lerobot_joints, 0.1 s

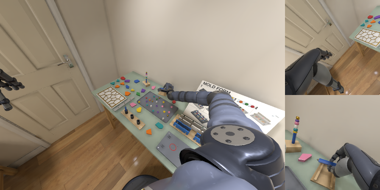R joints 49 62 -83 67 -21 -38 142, 633 -594 63, 59 -15 -79, 53 -67 52, 1, tips 15 35 124, 16 58 125, 7 44 67, -10 41 59, -22 41 54. L joints 77 36 -35 106 55 -115 42, 549 216 439, 0 0 -100, -100 0 0, 96, tips 15 12 123, 21 -106 124, 4 -106 125, -13 -107 122, -28 -104 102. Torso joints 747. Base. Head -31 44. Camera 121 -43 664, 62 -37 -69, -51 -86 0
{"right_j1.pos": 48.8, "right_j2.pos": 62.4, "right_j3.pos": -83.1, "right_j4.pos": 67.0, "right_j5.pos": -20.6, "right_j6.pos": -38.3, "right_j7.pos": 142.1, "right_grip.pos": 1, "right_thumb_x.pos": 15.4, "right_thumb_y.pos": 34.7, "right_thumb_z.pos": 123.8, "right_index_x.pos": 16.0, "right_index_y.pos": 57.6, "right_index_z.pos": 125.2, "right_middle_x.pos": 6.8, "right_middle_y.pos": 43.6, "right_middle_z.pos": 67.2, "right_ring_x.pos": -9.9, "right_ring_y.pos": 40.8, "right_ring_z.pos": 59.3, "right_little_x.pos": -21.7, "right_little_y.pos": 40.8, "right_little_z.pos": 53.9, "left_j1.pos": 77.1, "left_j2.pos": 36.2, "left_j3.pos": -35.0, "left_j4.pos": 105.8, "left_j5.pos": 54.9, "left_j6.pos": -115.3, "left_j7.pos": 42.2, "left_grip.pos": 100, "left_thumb_x.pos": 15.1, "left_thumb_y.pos": 12.0, "left_thumb_z.pos": 123.1, "left_index_x.pos": 21.1, "left_index_y.pos": -105.7, "left_index_z.pos": 124.2, "left_middle_x.pos": 4.0, "left_middle_y.pos": -106.2, "left_middle_z.pos": 125.3, "left_ring_x.pos": -12.6, "left_ring_y.pos": -106.9, "left_ring_z.pos": 121.5, "left_little_x.pos": -28.1, "left_little_y.pos": -104.4, "left_little_z.pos": 102.2, "t1.pos": 747.5, "forward.pos": 0.0, "left.pos": 0.0, "turn_left.pos": 0.0, "pan.pos": -30.8, "tilt.pos": 43.5}

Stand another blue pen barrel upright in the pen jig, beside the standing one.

{"right_j1.pos": 51.4, "right_j2.pos": 65.8, "right_j3.pos": -86.7, "right_j4.pos": 78.5, "right_j5.pos": -17.0, "right_j6.pos": -46.0, "right_j7.pos": 131.0, "right_grip.pos": 0, "right_thumb_x.pos": 16.4, "right_thumb_y.pos": 41.7, "right_thumb_z.pos": 121.8, "right_index_x.pos": 16.8, "right_index_y.pos": 52.5, "right_index_z.pos": 123.5, "right_middle_x.pos": 6.8, "right_middle_y.pos": 44.6, "right_middle_z.pos": 65.2, "right_ring_x.pos": -9.9, "right_ring_y.pos": 41.5, "right_ring_z.pos": 58.6, "right_little_x.pos": -20.7, "right_little_y.pos": 40.8, "right_little_z.pos": 52.9, "left_j1.pos": 77.0, "left_j2.pos": 36.3, "left_j3.pos": -35.0, "left_j4.pos": 105.8, "left_j5.pos": 54.9, "left_j6.pos": -115.2, "left_j7.pos": 42.2, "left_grip.pos": 100, "left_thumb_x.pos": 15.1, "left_thumb_y.pos": 12.0, "left_thumb_z.pos": 123.1, "left_index_x.pos": 21.1, "left_index_y.pos": -105.7, "left_index_z.pos": 124.2, "left_middle_x.pos": 4.0, "left_middle_y.pos": -106.2, "left_middle_z.pos": 125.3, "left_ring_x.pos": -12.6, "left_ring_y.pos": -106.9, "left_ring_z.pos": 121.5, "left_little_x.pos": -28.1, "left_little_y.pos": -104.4, "left_little_z.pos": 102.2, "t1.pos": 747.9, "forward.pos": 0.0, "left.pos": 0.0, "turn_left.pos": 0.0, "pan.pos": -30.7, "tilt.pos": 43.6}
